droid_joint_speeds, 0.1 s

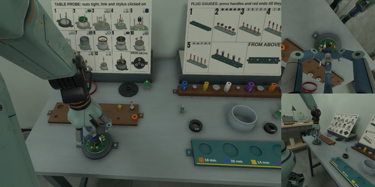R joints -10 10 129 -4 36 -92, 329 56 955, -4 -2 -100, -26 97 -1, 19, tips 0 -18 132, 15 8 131, -15 9 131. Torso joints 280. Base. Camera 27 -127 1467, 69 6 -72, 6 -100 -2

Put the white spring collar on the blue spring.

[0.00, 0.11, 0.03, -0.01, -0.14, 0.02, 0.97, 0.000, 0.000, 0.000, 0.000, 0.000, 0.000, 0.000, 0.000, 0.000, 0.000, 0.000, 0.000, 0.00]
